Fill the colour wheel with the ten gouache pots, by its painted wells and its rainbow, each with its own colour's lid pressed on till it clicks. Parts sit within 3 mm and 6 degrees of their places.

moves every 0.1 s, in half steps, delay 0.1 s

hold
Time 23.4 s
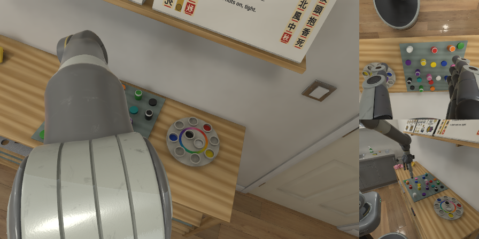C555 R462658345500600500408500538152t500408676i530590678m500590678r470590678e492547260

R502500500
hold
B500500502
R502500500
B500500503
R504500500500502500500 B500500504
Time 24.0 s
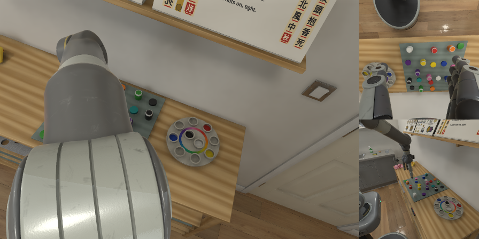C555 R462658345500600500408500538152t500408676i530590678m500590678r470590678e492547260

R506500501 B500500505
R506500501 B500500505
R508500501500502500500 B500500506
R510498501 B500500507
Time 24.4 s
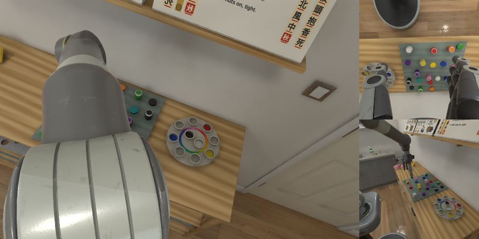C555 R461658345500600500407500538152t500408676i530590678m500590678r470590678e491547260

R512498503500502500500 B500500507
R514500504500502500500 B500500508
R514500502500504500500 B500500509
R514500502 B500500509
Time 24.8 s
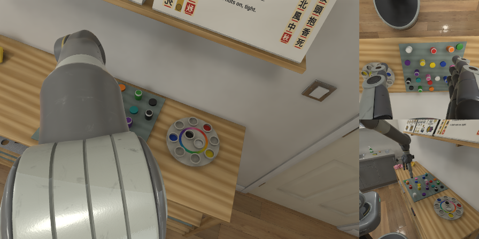C555 R461658345500600500407500537152t500408676i530590678m500590678r470590678e491547260

R516500504500502500500 B500500510
R518500504500504500500 B500500511
R518500504500504500500 B500500511
R520500504500504500500 B500500511
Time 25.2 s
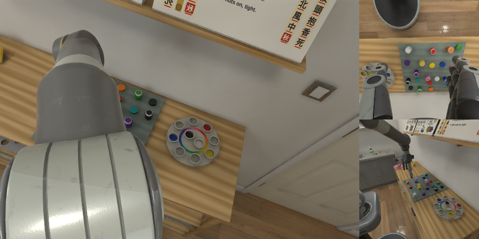C555 R460658345500600500407500537152t500408676i530590678m500590678r470590678e490547260

R522500505500504500500 B500500512
R522500505500506500500 B500500513
R522500505 B500500514
R522500505500504500500 B500500515
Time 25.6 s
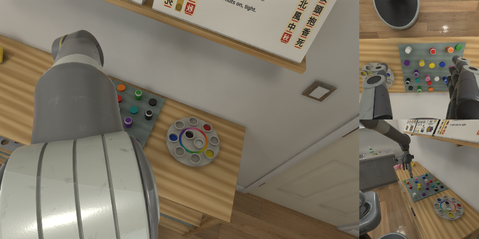C555 R460658345500600500407500537152t500408676i530590678m500590678r470590678e489547260

R526500505500506500500 B500500515
R528500505500506500500 B500500515
R528498505500506500500 B500500516
R530498506500506500500 B500500517
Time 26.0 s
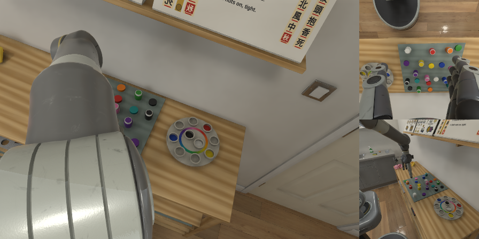C555 R459658345500600500407500536152t500408676i530590678m500590678r470590678e488547260

R530500506500506498500 B500500517
R531500508500506498500 B500500517
R531500508500508500500 B500500518
R531500508500508500500 B500500519
